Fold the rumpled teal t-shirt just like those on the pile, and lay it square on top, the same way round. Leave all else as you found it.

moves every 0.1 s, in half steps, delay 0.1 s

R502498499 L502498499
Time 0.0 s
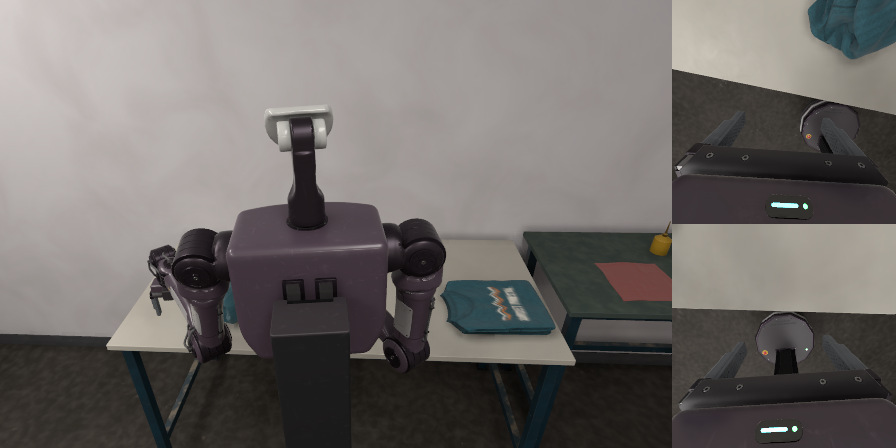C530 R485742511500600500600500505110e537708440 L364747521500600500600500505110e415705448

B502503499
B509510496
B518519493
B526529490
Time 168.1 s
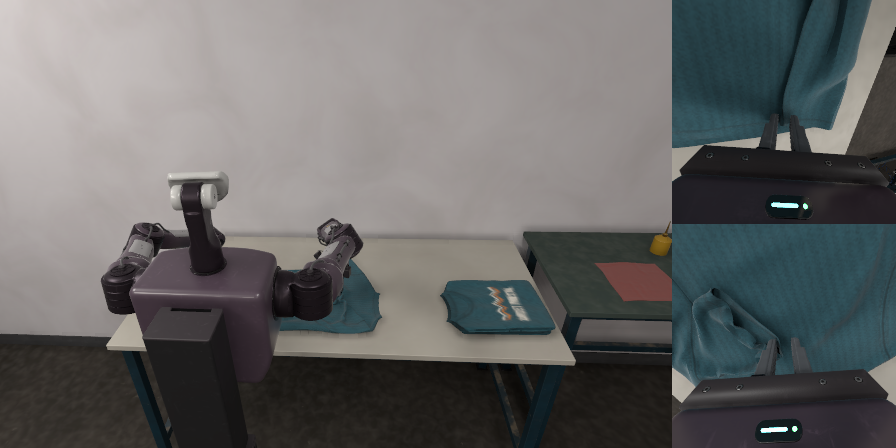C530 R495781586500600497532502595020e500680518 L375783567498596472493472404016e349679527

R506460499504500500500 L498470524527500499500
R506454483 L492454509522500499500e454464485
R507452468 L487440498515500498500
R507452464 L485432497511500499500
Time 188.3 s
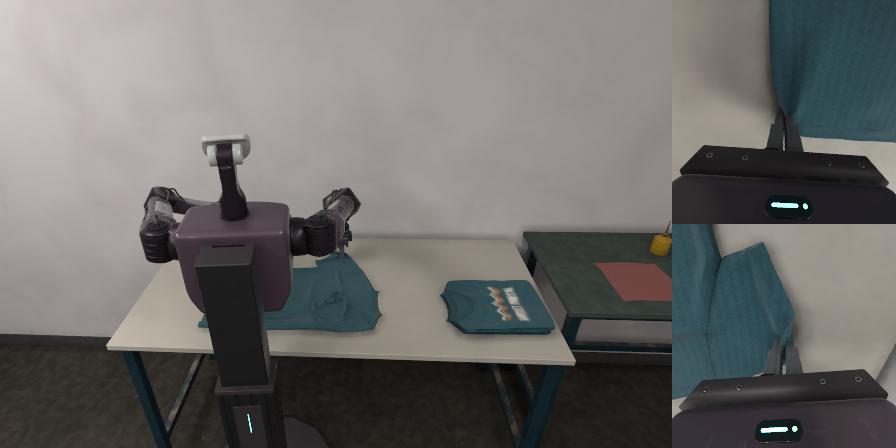C530 R499784654500600502490498599004e505680584 L378785631500600499493499400003e344673579

L499496498503500501500
hold
hold
hold
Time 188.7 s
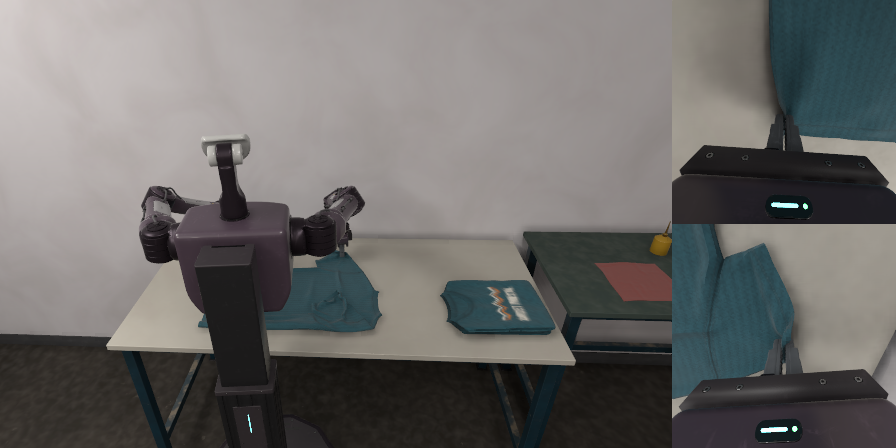C530 R499783654500600503489497599004e506680583 L378784631499600500493500400003e343673578

L500498496
hold
hold
R499498498
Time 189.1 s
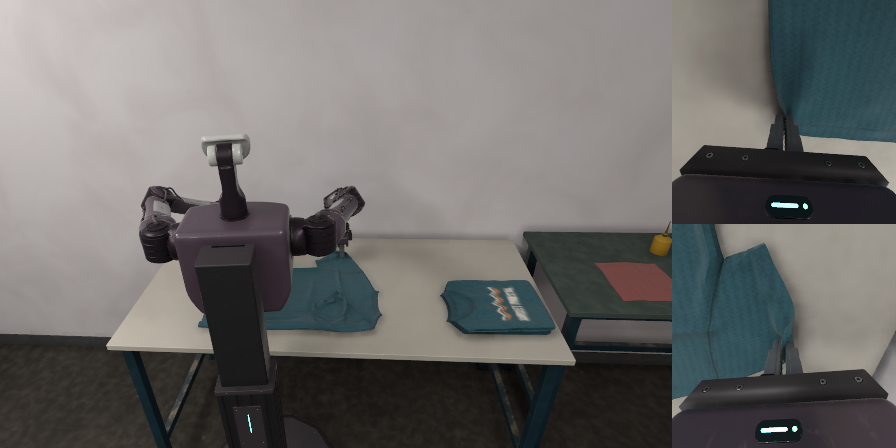C530 R499783654500600503489497599004e506680583 L378784631499600500493500400003e343673578

hold
R500498496
hold
hold
R500484491503500501500 L500494496
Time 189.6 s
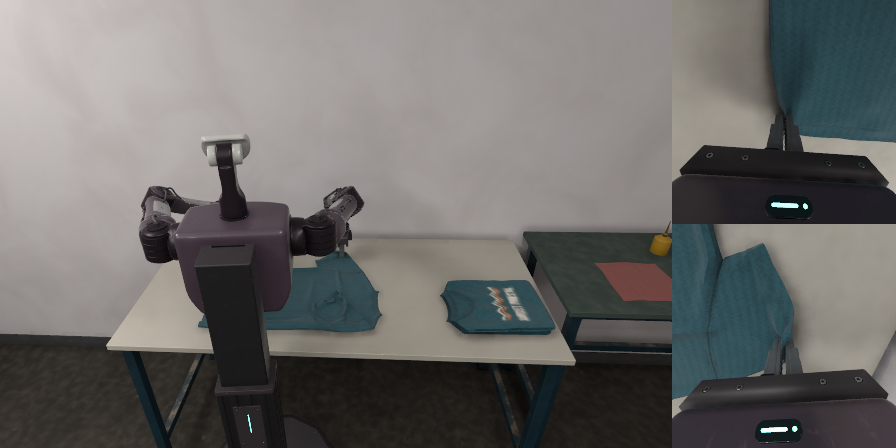C530 R499783654500600503489497599004e505680584 L378784631500600500493500400003e343673578

R499470487504500500500 L499490494
R500456479506500499500 L498484492502500499500
R499446473506500499500 L499480489503500498500
R499444470507500500500 L497478490504500500500
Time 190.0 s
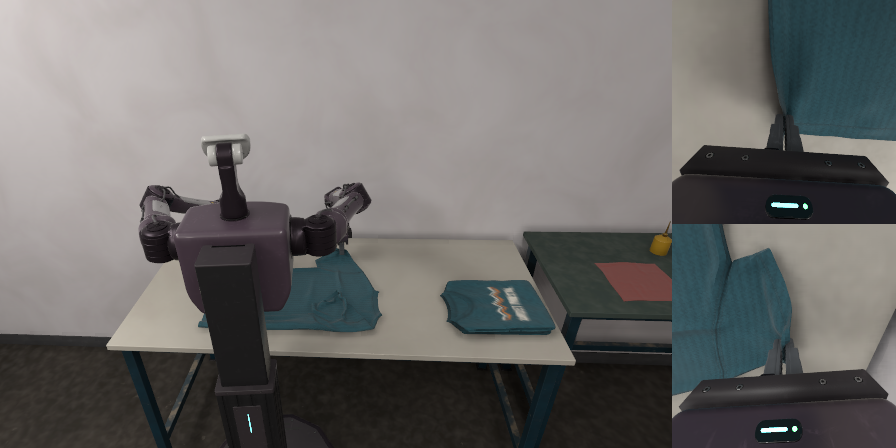C530 R499778652500600506489494599004e513675581 L378782630500600500493500400003e342672578

R498446469507500500500 L497478490504500500500
R497450467506500499500 L498480488
R496452465506500499500 L497482486504500500500
R495456459506500499500 L497482486504500500500
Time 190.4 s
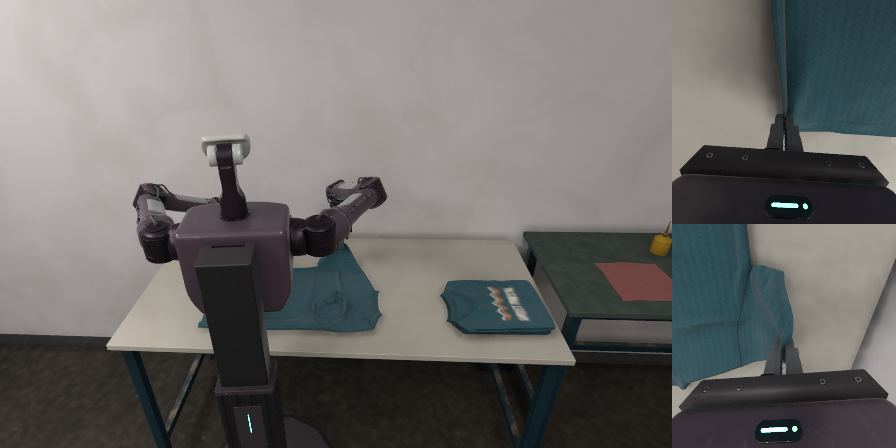C530 R498766646501599512489488599004e525667575 L377778629500600503493503400003e337669576

R495458455504500500500 L496484484504500500500
R495460450503500501500 L497486483506500499500
R495464447503500501500 L497486483506500499500
R497468446504500500500 L496486481504500500500
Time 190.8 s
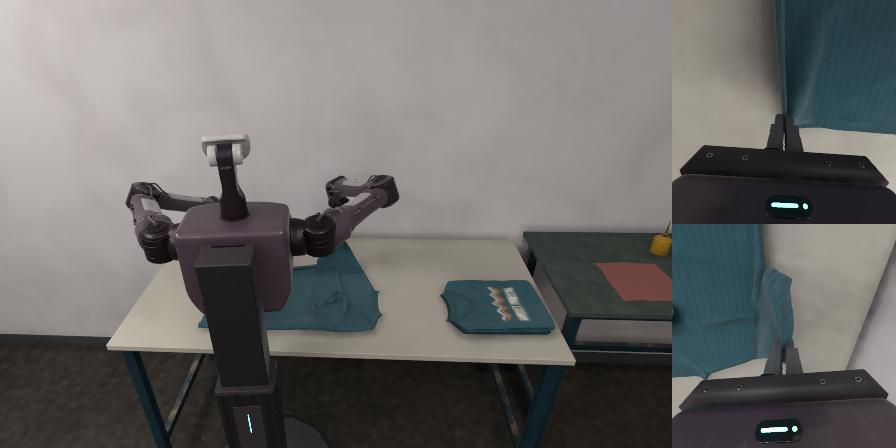C530 R497757636501599516489485598004e534662567 L377774626501600507493507401003e333667573

R497474446 L498488480504500500500
R498476444502500499500 L500490479506500499500
R497476442503500501500 L498490480506500499500
R496480440503500501500 L498490480506500499500
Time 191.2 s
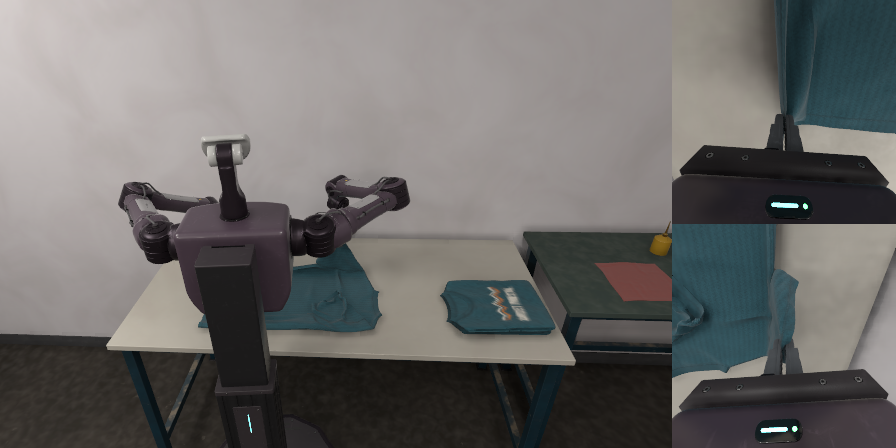C530 R497751625502598518489482598004e542661558 L376772622501599511493511401003e328665570

R497484442502500499500 L499492478506500499500
R499488441502500499500 L497496479505500501500e492494493
R499492441503500501500 L497498479505500501500e491492492
R499498441503500501500 L497498479506500499500
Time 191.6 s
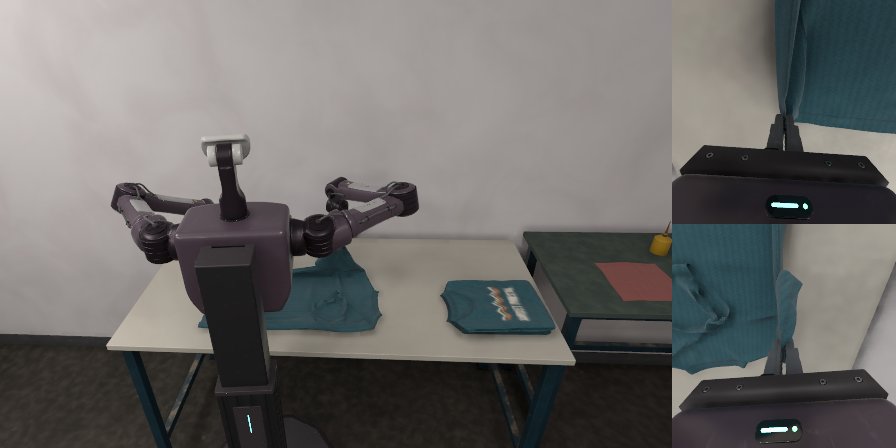C530 R496747612502598521489480597004e548662549 L376771618501599515493516401003e324664567

R499504441504500500500 L497500479509500500500
R497508442 L497502479509500500500
R496516440502500499500 L498504476509500500500
R497522442502500499500 L497504479509500500500
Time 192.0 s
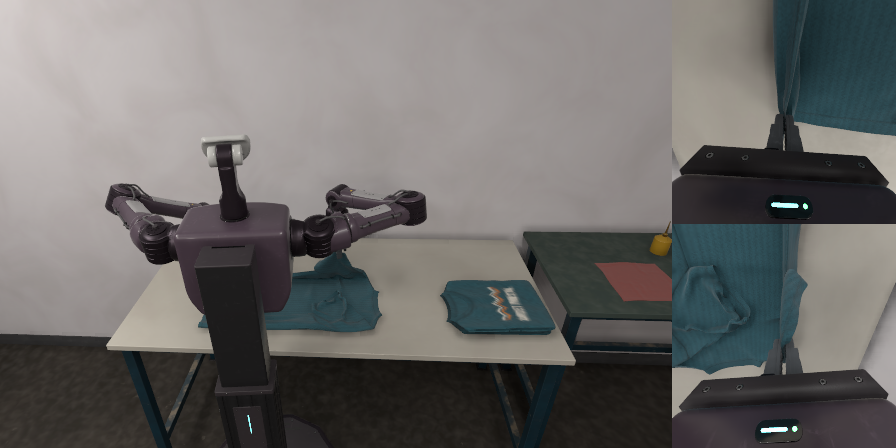C530 R496749598502597524490477597004e553666538 L376771613502598522493522403003e320664563

R497524442502500499500 L497506479508500498500
R498526444503500501500 L499508478508500498500
R498528448504500500500 L500508479509500500500
R499530450 L500508479509500500500
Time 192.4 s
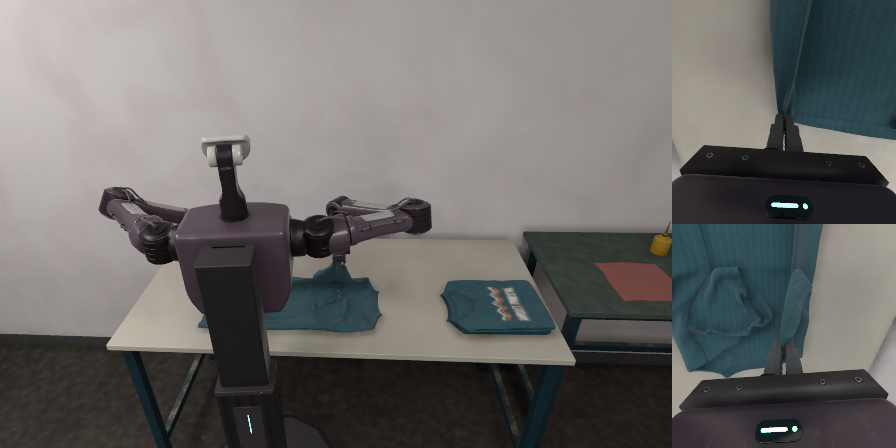C530 R495754587502597525489475596004e555669532 L375772609503596527493527404003e317665561

R496532449503500501500 L498510480509500500500
R497534451504500500500 L498512480509500500500e484522488
R500536452 L499512482511500499500e482526480
R498540455503500501500 L497512483513500499500e483526478
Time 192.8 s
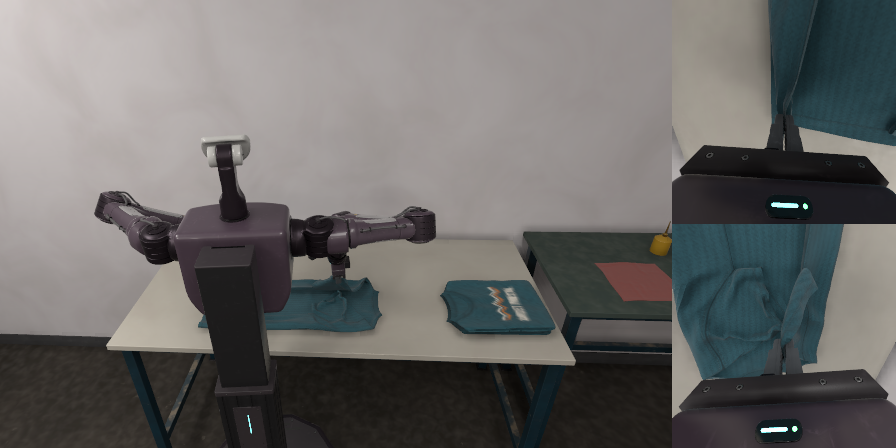C530 R495761576502596528489472596004e557672525 L375775605503594533493534406003e314668558

R496544461503500501500 L498514485513500499500e486524480
R498550464503498501500 L498516488512500500500e487526482
R498550469504500500500 L499516489511500499500e486524480
R499540475 L499514489509500500500
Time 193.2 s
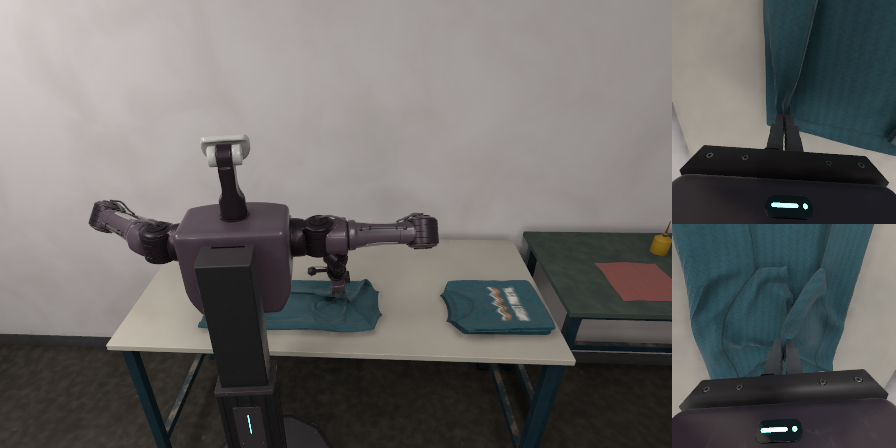C530 R495771568502595530489471595004e558673519 L375778602503591542494542409003e310674553

R500528484 L497510490507500500500
R500514491
R500504496 L499500498502500499500
hold
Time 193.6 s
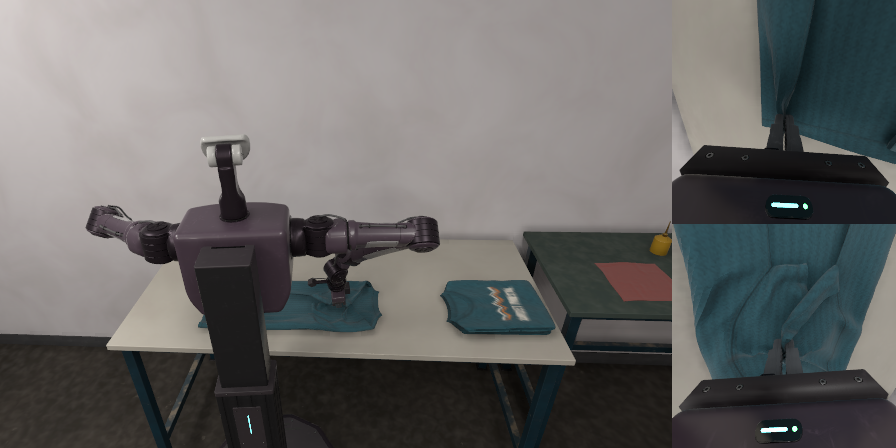C530 R494778564502595531489469595004e558674518 L374780600503589546494546412003e309676551

L501500497
hold
hold
R497498499
R498500501
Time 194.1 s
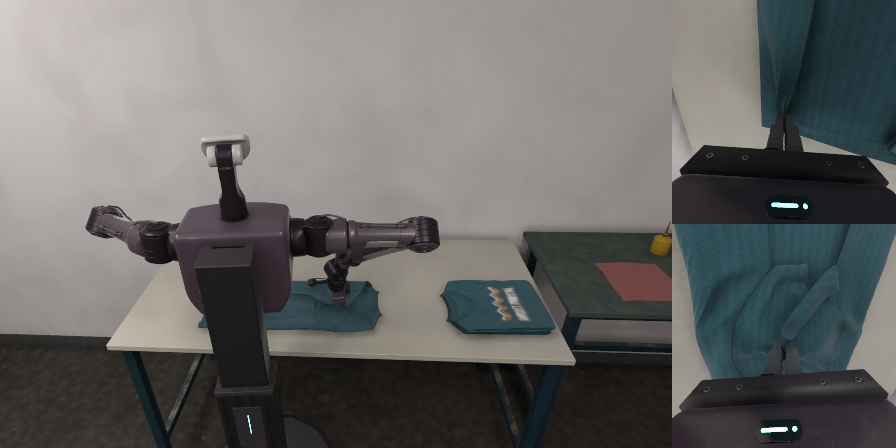C530 R495778564502595531490469595004e558674518 L375781600503589546494547412003e309676551

R498500501
hold
L499498498
hold
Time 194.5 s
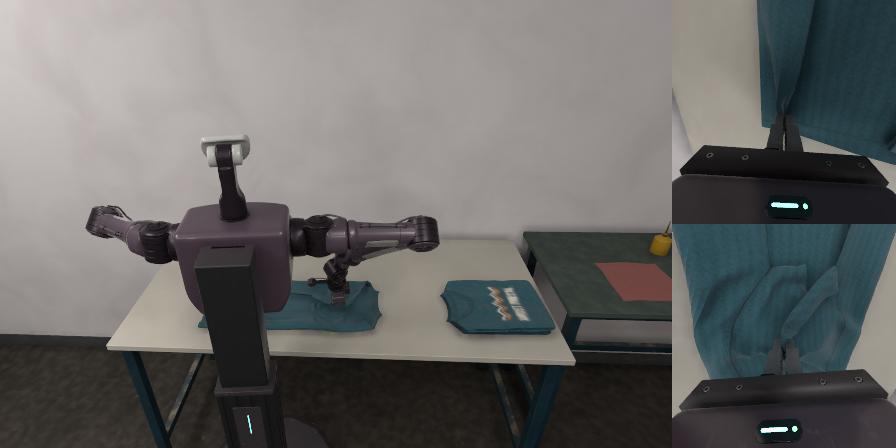C530 R494778565502595531490469595004e558674519 L375780600503589546494547412003e309676551

R501502497 L499502498
R501504495 L500506496504500500500e496512493
R501506495502498499500 L499510494506500499500e491518484
R499508494 L498512492506500499500e494518485
R499506494 L499508494e498512492
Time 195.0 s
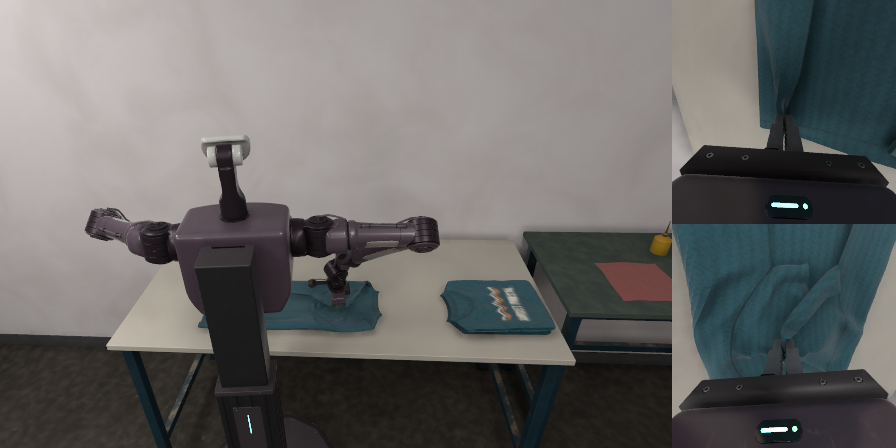C530 R494779564502595531489469594004e558674518 L375782600504588548494548413003e308678549

L498504497
hold
hold
hold
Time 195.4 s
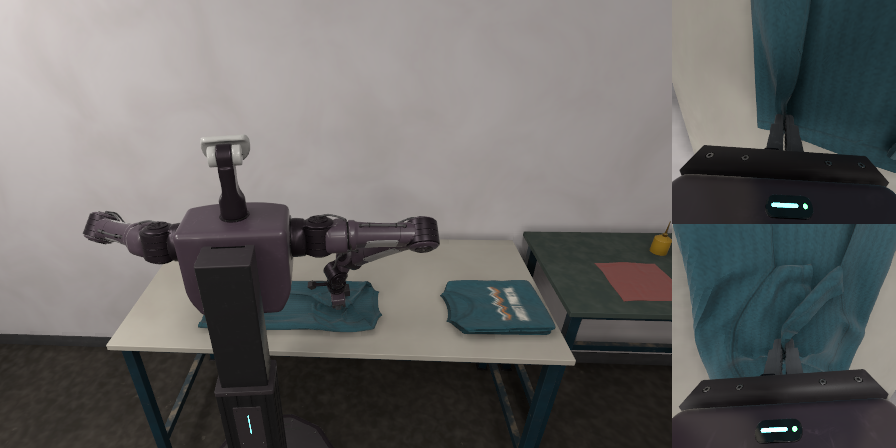C530 R494780564502595532489469594004e558674518 L374783599504587550494550413003e307680548

R501498497500500500517 L499498498500500500515
L499498498500500500513
hold
R499500498
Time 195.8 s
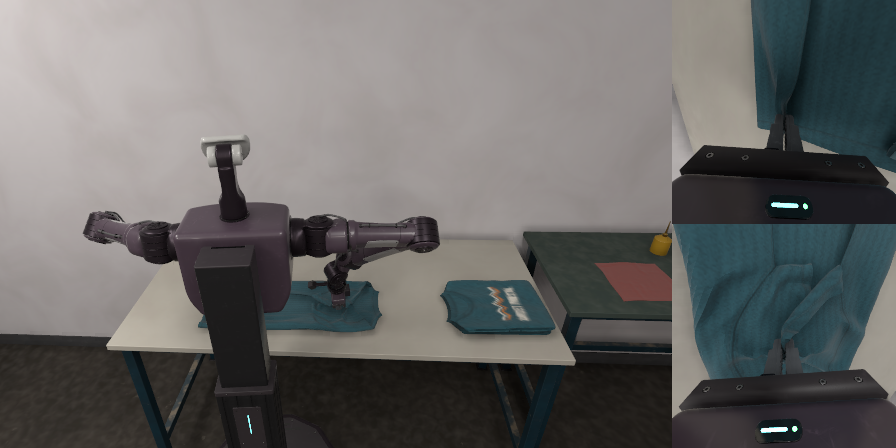C530 R494780564502595531489469594004e558674518 L374783599504587549494550413003e307680548

hold
hold
hold
hold
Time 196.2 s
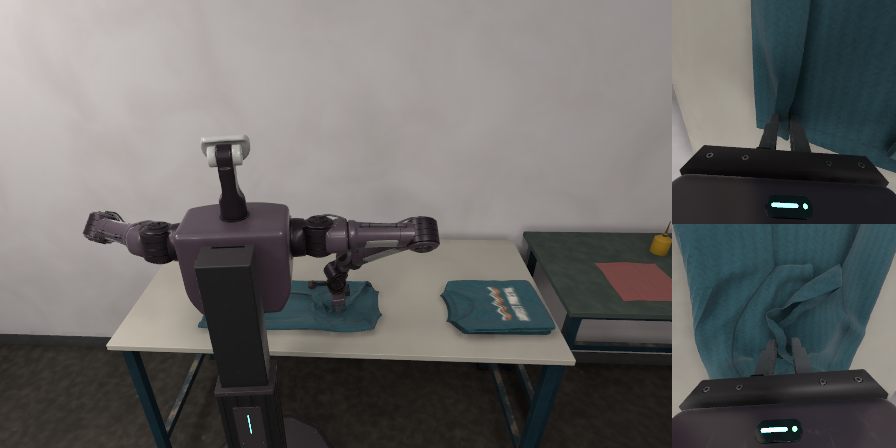C530 R494780564502595531489469594021e558674518 L374783599504587549494550413016e307680548

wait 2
R498500492493500500500 L499500489498500501500
R499500482487502501500 L499498478494500501500
R499496470479502503500 L497496463488500500500
R499490459473502501500 L495488455482500501500
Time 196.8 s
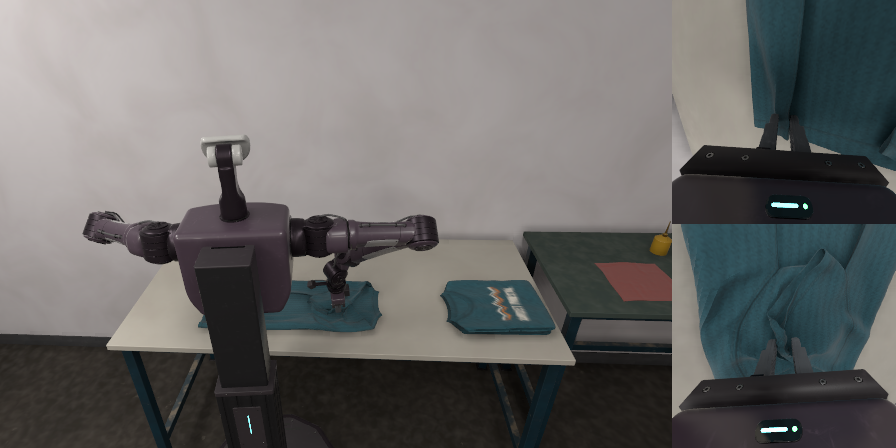C530 R494780562502596527489474596021e557675521 L374783597503588547494548412016e307680548

R503476466475504501500 L495474464478500501500
R511462482479506500500 L496460477478500501500
R517456497485506502500 L495448487480500502500
R522454506489506501500 L493442492480500502500
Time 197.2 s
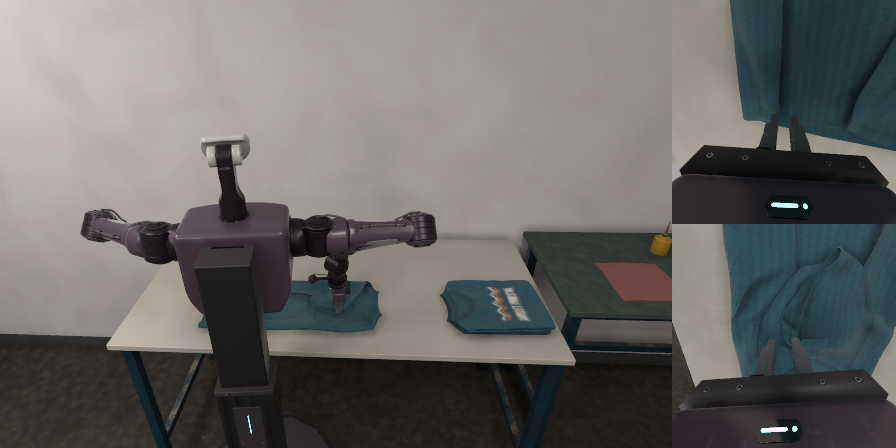C530 R495775556501600509492491599021e557674524 L373778590503594534493534406016e306677547

R528452509491506500500 L491440496483500503500e509464511
R530450513493506500500 L492440498485500502500
R531452517493508500500 L492444498485500502500
R530452520496508500500 L492448498485500502500
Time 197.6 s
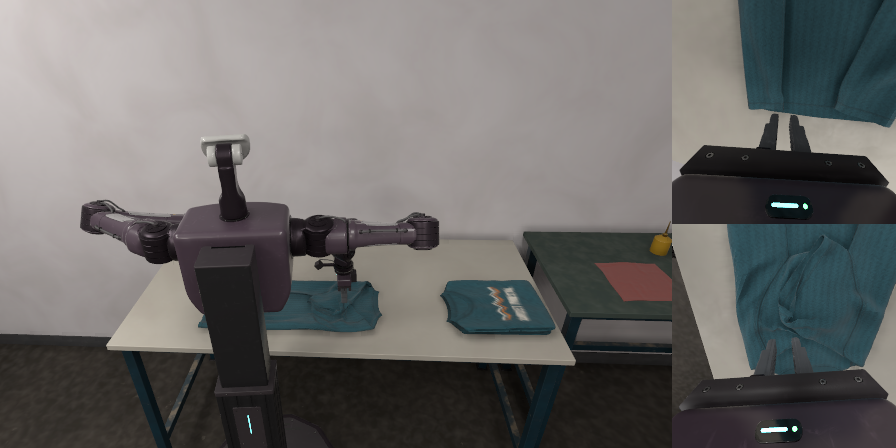C530 R502763559500600502498498600021e558672516 L371764589502598520493520402016e307669548

R530454524497506499500 L491452500487500501500
R531458526499504498500 L491456500487500501500
R525468523500504500500e502492499 L492466502491500500500e506476503
R519476517e500486500 L492474502494500501500e506476503
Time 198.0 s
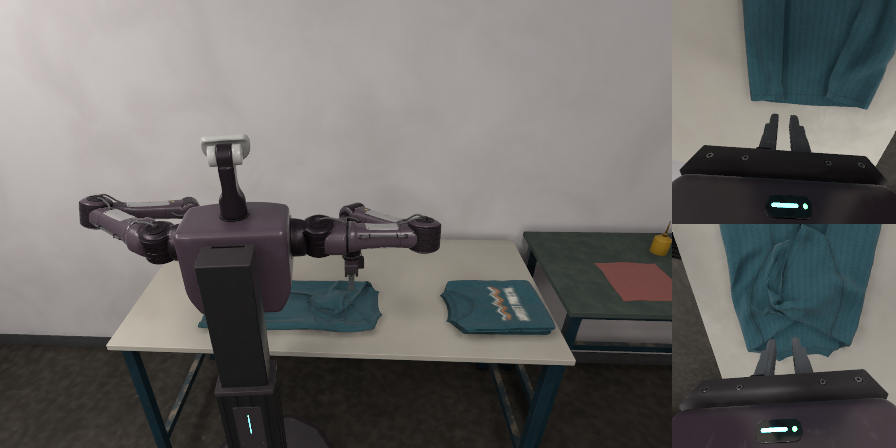C530 R508755564500600500502500600021e558672514 L370755589501599511493511401016e307665548

R517480513500502500500e501484502 L492478502494500501500e506482503
R519478517502504499500e500482504 L494480501493500500500e506482503
R521476520502504499500 L492478502493500500500e507476505
R526472525500504500500e500480507 L491476505494500501500e510472506
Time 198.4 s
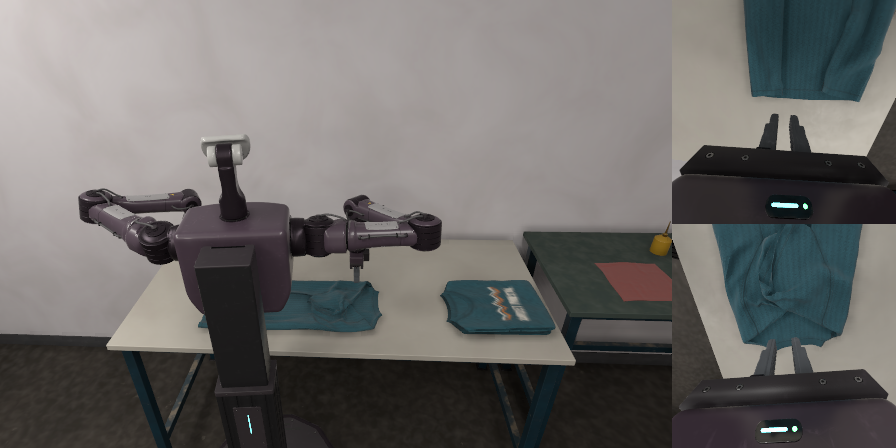C530 R512750568500600500504500600021e558669513 L368750590501600506493506400016e308661549

R526474525500504500500e499468510 L491476505494500501500e509472504
R524478521e497470511 L493480504494500501500e511478507
R518480520e499480510 L496488500496500500500e508486507
L497496499
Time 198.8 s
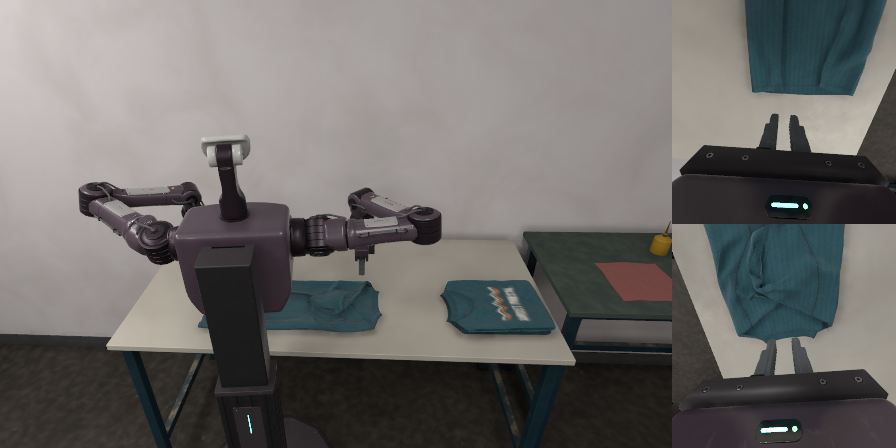C530 R517745573500600500507500600021e558663514 L367745591500600501493501400016e309655549

R502498499502502499500
hold
R499498498
hold
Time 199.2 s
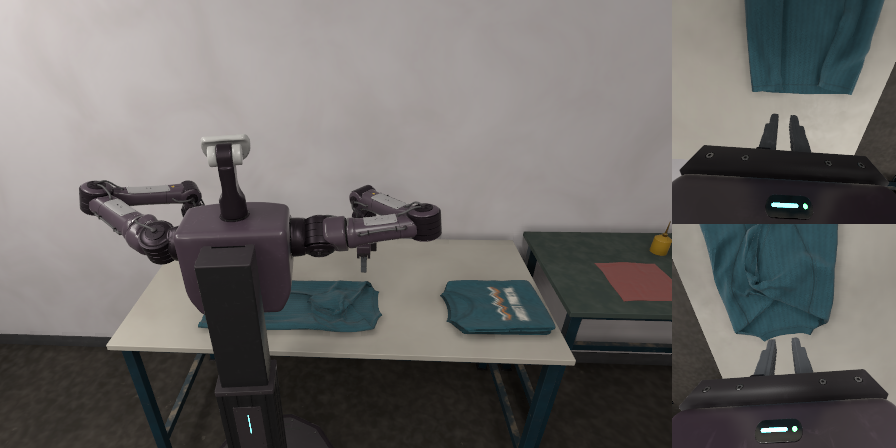C530 R519744574500600500508500600021e557662514 L367744591500600500493500400016e310654550

R499498498
L497500499
hold
hold
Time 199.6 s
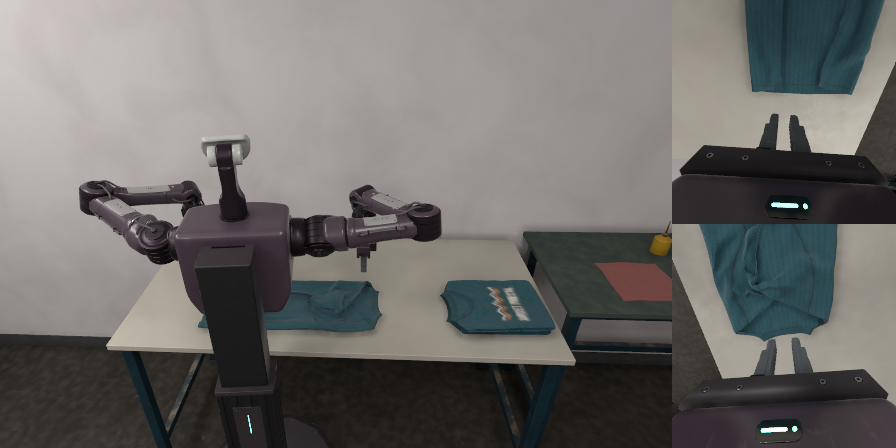C530 R519744574500600500508500600021e557662514 L367744591500600500493500400016e310654550

hold
B499502498
B495507493
B490515485
